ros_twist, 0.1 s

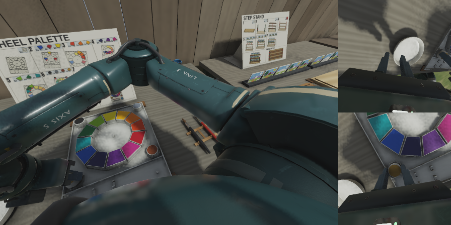R 335 86 42, 23 -13 -96, -51 -86 0, 35. L 396 322 66, -8 -28 -96, -26 -92 29, 30. Base. Head -39 46. Camera 92 -51 389, 54 -44 -72, -63 -78 0

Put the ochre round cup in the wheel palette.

right_twist: {linear: {x: -0.007, y: 0.000, z: -0.020}, angular: {x: 0.00, y: 0.00, z: 0.00}}
right_gripper: {position: 0.031}
left_twist: {linear: {x: 0.000, y: 0.000, z: 0.000}, angular: {x: 0.00, y: 0.00, z: 0.00}}
left_gripper: {position: 0.030}
cmd_vel: {linear: {x: 0.000, y: 0.000}, angular: {z: 0.00}}
head: {pan: 0.00, tilt: 0.00}
